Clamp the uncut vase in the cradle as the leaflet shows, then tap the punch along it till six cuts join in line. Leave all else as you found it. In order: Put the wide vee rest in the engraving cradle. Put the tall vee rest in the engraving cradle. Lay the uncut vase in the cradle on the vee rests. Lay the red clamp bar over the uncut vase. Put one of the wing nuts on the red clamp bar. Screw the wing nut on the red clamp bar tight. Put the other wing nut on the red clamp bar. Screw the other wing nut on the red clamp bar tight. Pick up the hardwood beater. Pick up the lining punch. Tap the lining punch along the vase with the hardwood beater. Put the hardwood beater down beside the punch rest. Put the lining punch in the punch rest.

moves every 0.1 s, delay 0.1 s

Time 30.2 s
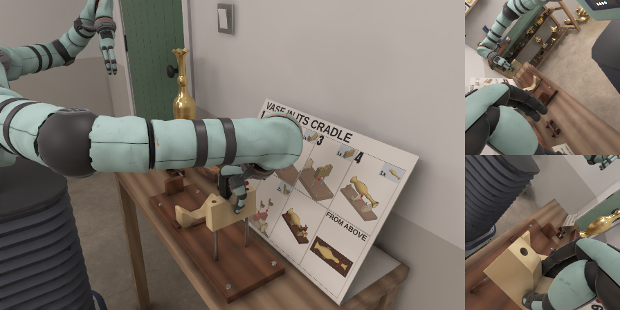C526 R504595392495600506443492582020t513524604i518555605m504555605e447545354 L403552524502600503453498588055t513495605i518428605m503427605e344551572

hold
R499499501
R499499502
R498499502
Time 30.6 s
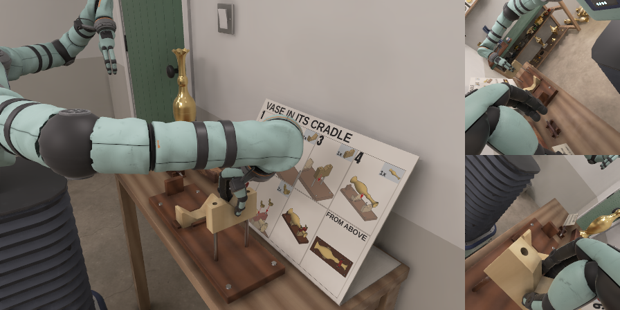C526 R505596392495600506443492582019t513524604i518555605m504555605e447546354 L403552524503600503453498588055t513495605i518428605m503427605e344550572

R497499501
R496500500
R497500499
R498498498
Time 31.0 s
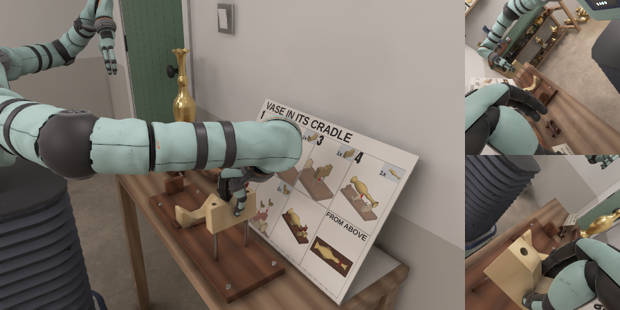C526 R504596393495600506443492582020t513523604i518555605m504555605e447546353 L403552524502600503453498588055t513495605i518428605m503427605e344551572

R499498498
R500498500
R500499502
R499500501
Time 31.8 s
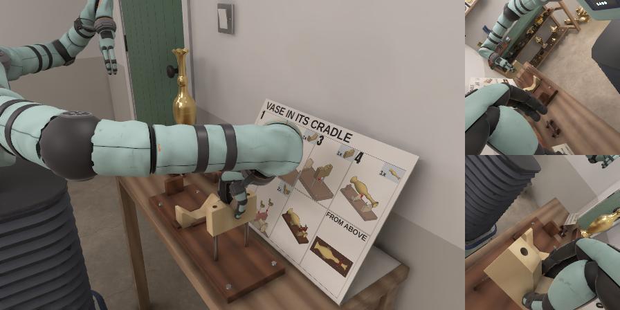C526 R505597392495600506443492582019t513524604i518555605m504556605e447547354 L403552524503600503453498588055t513495605i518428605m503427605e344551572

R498503501
R498509501
R498515501499500500500
R498520501
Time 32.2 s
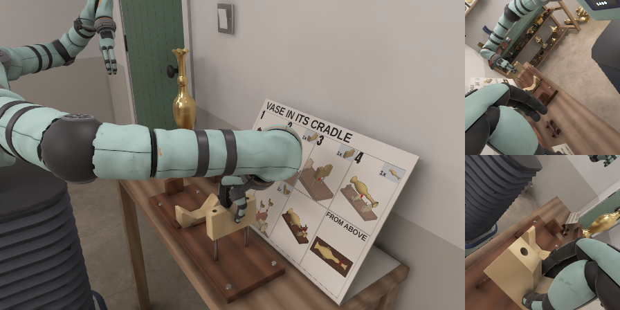C526 R505601392495600506443492582019t513524604i518555605m504556605e447548354 L403552524503600503453498588055t513495605i518428605m503427605e344551572

R498523501499500501500
R498522500
R498519501
R498514501
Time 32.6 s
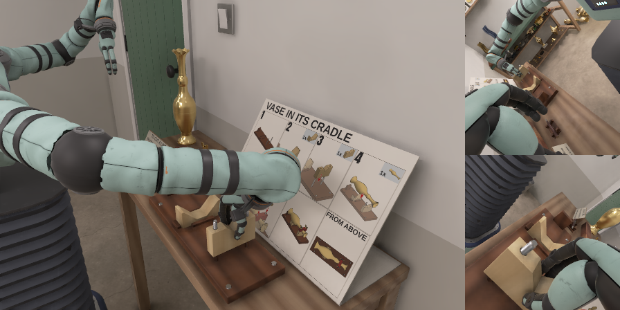C526 R504612393493600505443492582019t513524604i518555605m504555605e449553356 L403552524503600503453498588055t513495605i518428605m503427605e344551572

R498509500
R498504500
hold
hold
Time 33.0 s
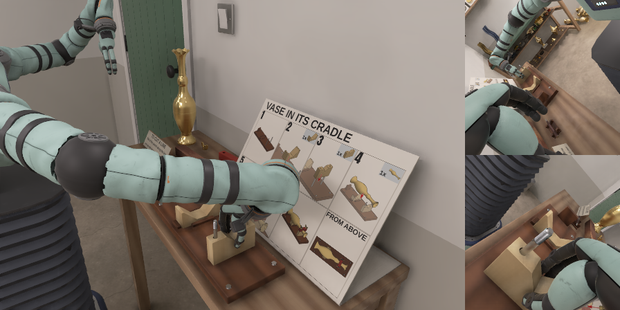C526 R504616393493600505443492582020t513523604i518555605m504555605e449555356 L403552524503600503453498588055t513495605i518428605m503427605e344550572

R499498500
hold
hold
R498498501t500510497i499494498m500496499
Rt500503500i500498500m500499500
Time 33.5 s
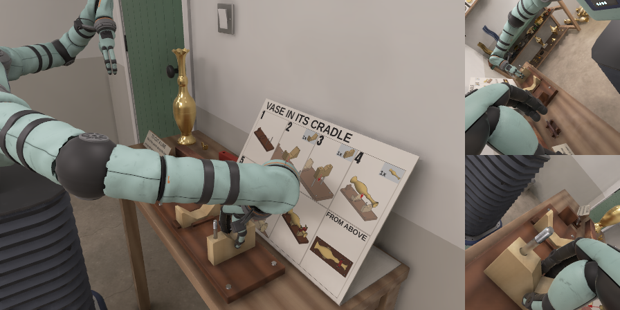C526 R505616392493600505443493582020t513523604i518555605m504555605e449556356 L403552524503600503453498588055t513495605i518428605m503427605e344550572

Rt500499500i500501500m500501500
Rt500499500i500501500m500501500
Rt500499500i500502500m500502500
Rt500498500i500503500m500503500
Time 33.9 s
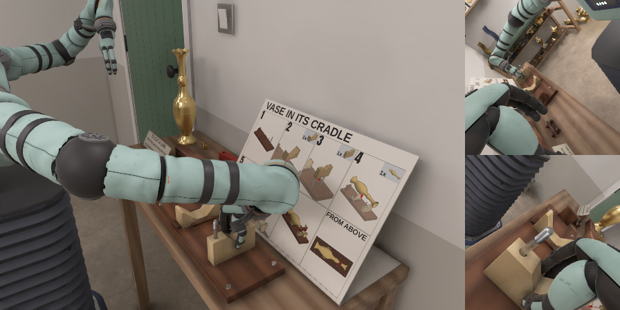C526 R504616393493600505443493582023t513522604i518557605m503557605e449556356 L403552524503600503453498588055t513495605i518428605m503427605e344550572

Rt500494500i500506500m500506500
Rt500491500i500509500m500509500
hold
hold
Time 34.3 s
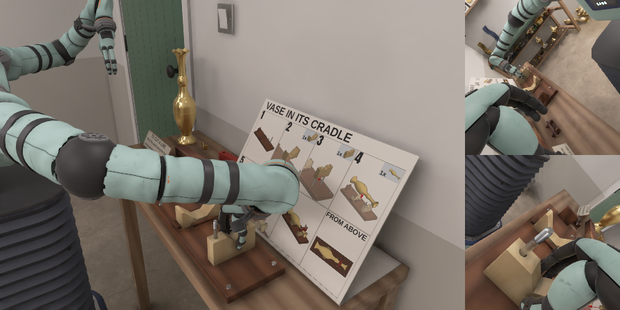C526 R504616393493600505443493582033t513517604i518562605m503562605e449556356 L403552524503600503453498588055t513495605i518428605m503427605e344550572

hold
hold
hold
R498495500
R498490500
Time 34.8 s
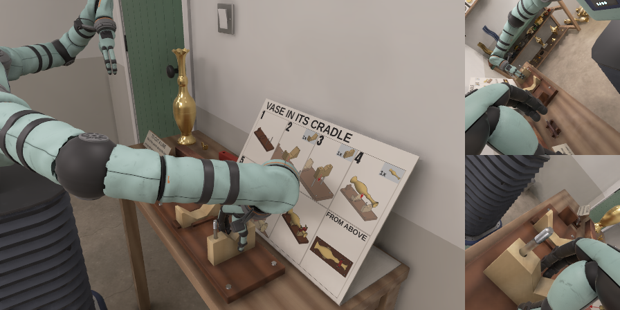C526 R504616393493600505443493582042t513512604i518567605m503567605e449556356 L403552524503600503453498588055t513495605i518428605m503427605e344551572

R499480500
R499470500
R498462500
R498459500
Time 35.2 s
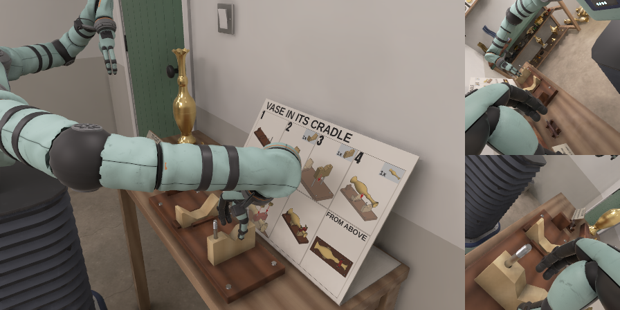C526 R505606392494600504443493582042t513512604i518567605m503567605e448552355 L403552524502600503453498588055t513495605i518428605m503427605e344550572

R498467500
R498478500
R498488500
hold
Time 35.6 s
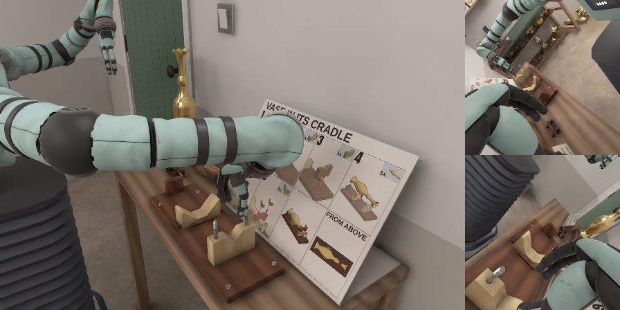C526 R504594392494600504443493582042t513512604i518567605m503567605e448545354 L403552524503600503453498588055t513495605i518428605m503427605e344551572

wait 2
Rt500495501i500507500m500503500
Rt500481499i500522496m500515498
Rt500467493i500533491m500527495
Rt500464486i500532488m500534490
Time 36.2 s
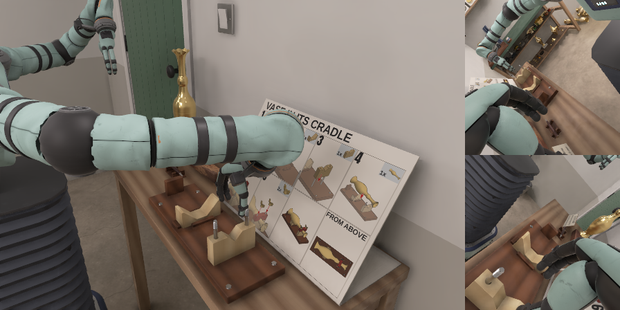C526 R504594392493600505443493582053t513507605i518574605m503571605e447545354 L403552524503600503453498588055t513495605i518428605m503427605e344550572

Rt500473486i500523489m500530488
Rt498485489i500514491
Rt500494494m500510494
Rt500498497m500504497
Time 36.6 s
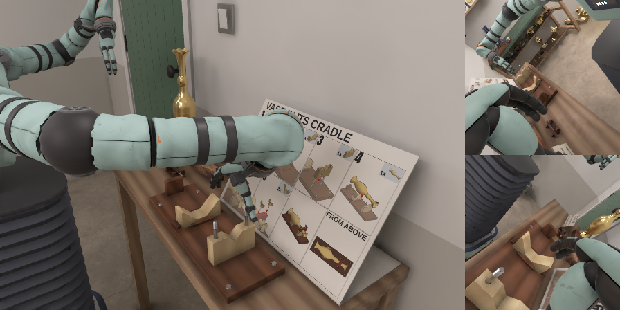C526 R504594392493600505443493582081t513471592i518607593m503607594e447545354 L403552524503600503453498588055t513495605i518428605m503427605e344550572

R498497502t501502502i500495504m500496503
R495496507502500498500t500504504i500494505
R492494513504499495500t500504504i500494505m500495504
R486491522508498491500t500504503i500494505m500495504
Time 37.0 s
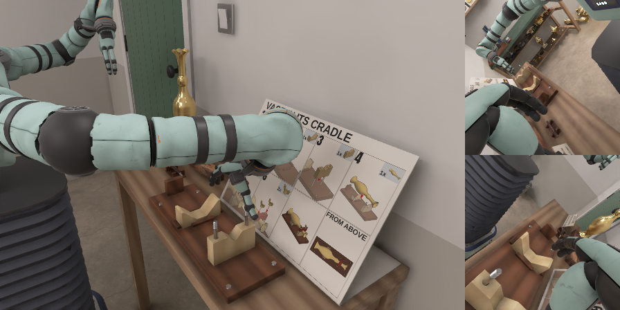C526 R504594394495600506443492582081t513471592i518606593m503607594e447545353 L403552524502600503453498588055t513495605i518428605m503427605e344551572

R481488532512497488500i500495503m500495504
R477484540515497485500t500502501
R475482546517497483500t500503501m500498501
R473482549518496482500t500504502
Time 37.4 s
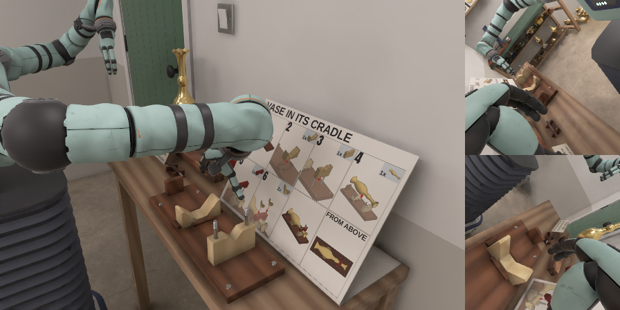C526 R497588408512597521438491578081t513474594i518600598m503601599e440539346 L403552524502600503453498588055t513495605i518428605m503427605e344550572

R473483550518496482500t500501500i500498501m500499500
R473484549518496482500t500507504i499493503m500496501
R474485549518496482500t500501501i500501500m500501500
R475488549517496483500t501503502i500497501m500498501
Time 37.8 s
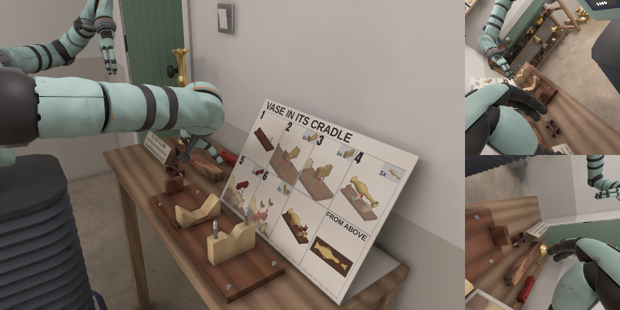C526 R486579430535582545431490571081t512478596i518598599m503600599e434529344 L403552524502600503453498588055t513495605i518428605m503427605e344551572

R476492548516497485500t500498499i500504498m500502499
R477496549515497486500
R478498551513497487500t500498499
R479498553512497487500m500501500
